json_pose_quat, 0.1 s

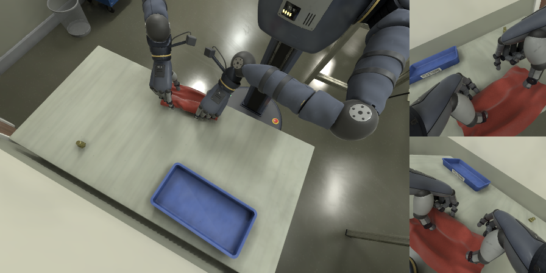R 474 -229 923, -9 22 -97, 93 36 0, 43, tips 15 7 125, 15 86 126, 6 43 74, -9 40 66, -21 39 59. L 450 -129 900, 1 -31 -95, -100 -5 1, 31, tips 15 -15 124, 15 -78 125, 6 -43 74, -10 -40 66, -22 -39 59. Camera 756 48 1536, -33 -16 -93, -54 84 5
{"right": {"position": [0.474, -0.229, 0.923], "rotation": [0.098, -0.561, -0.819, -0.067], "gripper": 0.043, "thumb": [0.015, 0.007, 0.125], "index": [0.015, 0.086, 0.126], "middle": [0.006, 0.043, 0.074], "ring": [-0.009, 0.040, 0.066], "little": [-0.021, 0.039, 0.059]}, "left": {"position": [0.450, -0.129, 0.900], "rotation": [0.110, 0.715, -0.681, 0.112], "gripper": 0.031, "thumb": [0.015, -0.015, 0.124], "index": [0.015, -0.078, 0.125], "middle": [0.006, -0.043, 0.074], "ring": [-0.010, -0.040, 0.066], "little": [-0.022, -0.039, 0.059]}}

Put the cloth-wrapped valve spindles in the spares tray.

{"right": {"position": [0.473, -0.229, 0.913], "rotation": [0.104, -0.575, -0.808, -0.073], "index": [0.015, 0.087, 0.126], "middle": [0.006, 0.043, 0.075], "ring": [-0.010, 0.040, 0.066], "little": [-0.021, 0.039, 0.060]}, "left": {"position": [0.451, -0.129, 0.899], "ring": [-0.009, -0.040, 0.066], "little": [-0.022, -0.039, 0.060]}}
